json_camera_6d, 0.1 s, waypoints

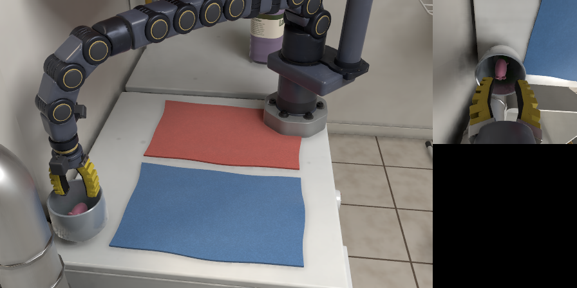R -250 77 808, 1 79 62, 99 6 -9, 37. Camera 671, 0 -79 -61
{"arm": {"position": [-0.250, 0.077, 0.808], "rotation": [0.113, -0.613, 0.782, 0.994, 0.064, -0.093], "gripper": 0.037}}

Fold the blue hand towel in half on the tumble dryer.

{"arm": {"position": [-0.190, 0.081, 0.786], "rotation": [0.098, -0.695, 0.712, 0.990, -0.006, -0.142], "gripper": 0.035}}
